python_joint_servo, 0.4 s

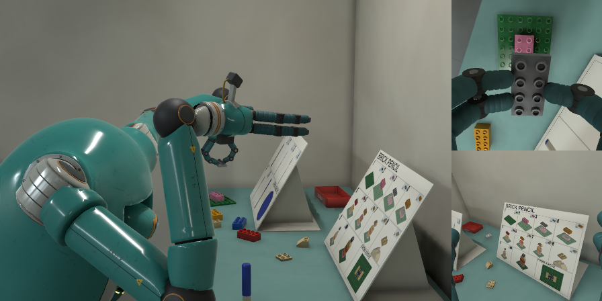R joints 79 31 12 139 64 -88 117, 456 -59 411, 58 81 -7, 80 -58 -12, 126, tips 0 -75 146, 12 74 147, -12 74 147. L joints -37 80 73 56 -102 100 -17, 125 827 140, -9 10 -99, 81 58 -1, 25, tips 0 23 130, 12 -19 130, -12 -19 130. Torso joints 378. Base. Camera 634 -1199 548, -23 96 -17, 97 23 -1
right.servo_j([1.374, 0.543, 0.213, 2.419, 1.119, -1.542, 2.035])
right.gripper.move(0.126)
right.move_thumb(0.000, -0.075, 0.146)
right.move_index(0.012, 0.074, 0.147)
right.move_middle(-0.012, 0.074, 0.147)
left.servo_j([-0.652, 1.394, 1.283, 0.971, -1.780, 1.748, -0.299])
left.gripper.move(0.025)
left.move_thumb(0.000, 0.023, 0.130)
left.move_index(0.012, -0.019, 0.130)
left.move_middle(-0.012, -0.019, 0.130)
torso.move(0.378)
base.move(0.000, 0.000, 0.000)

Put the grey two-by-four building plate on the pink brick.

left.servo_j([-0.488, 1.348, 1.067, 0.836, -1.706, 1.646, -0.393])
left.gripper.move(0.010)
left.move_thumb(0.000, 0.017, 0.128)
left.move_index(0.012, -0.013, 0.127)
left.move_middle(-0.012, -0.014, 0.129)
